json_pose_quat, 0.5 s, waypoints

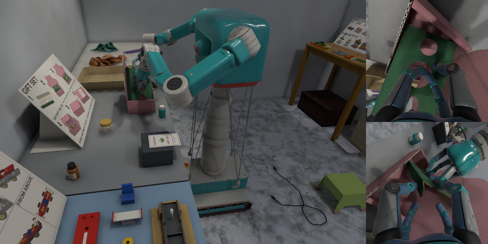R 428 -69 922, 26 78 -56, 91 0 43, 55, tips 0 -32 121, 31 0 124, 0 36 123, -33 0 123. L 450 19 877, 27 -36 -89, 22 93 -31, 59, tips 0 24 125, 7 0 122, 0 -48 110, -4 0 122. Base. Camera 446 1130 1365, -17 -83 -54, -98 18 3
{"right": {"position": [0.428, -0.069, 0.922], "rotation": [0.162, -0.554, -0.690, -0.438], "gripper": 0.055, "thumb": [0.000, -0.032, 0.121], "index": [0.031, 0.000, 0.124], "middle": [0.000, 0.036, 0.123], "ring": [-0.033, 0.000, 0.123]}, "left": {"position": [0.450, 0.019, 0.877], "rotation": [0.156, 0.083, 0.969, -0.171], "gripper": 0.059, "thumb": [0.000, 0.024, 0.125], "index": [0.007, 0.000, 0.122], "middle": [0.000, -0.048, 0.110], "ring": [-0.004, 0.000, 0.122]}, "base": [0.000, 0.000, 0.000]}

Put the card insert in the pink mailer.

{"right": {"position": [0.427, -0.069, 0.913], "rotation": [0.179, -0.602, -0.645, -0.434], "gripper": 0.051, "thumb": [0.000, -0.028, 0.120], "index": [0.026, 0.000, 0.123], "middle": [0.000, 0.037, 0.123], "ring": [-0.034, 0.000, 0.123]}, "left": {"position": [0.453, 0.019, 0.870], "rotation": [0.105, 0.130, 0.972, -0.164], "gripper": 0.058, "index": [0.003, 0.000, 0.121], "ring": [-0.003, 0.000, 0.121]}}
